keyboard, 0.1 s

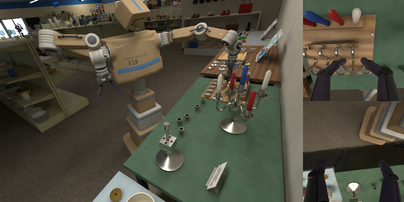R -294 402 740, 0 100 0, 70 0 72, 126, tips 0 -74 146, 0 74 147. L 515 498 1003, 0 100 0, -56 0 -83, 36, tips 0 26 146, 0 -26 147. Base. Camera 637, -6 53 85, 99 12 0

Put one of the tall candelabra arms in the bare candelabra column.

L> d1 f4 w1 x5 thumb 0 -2 -1 index 0 4 -2
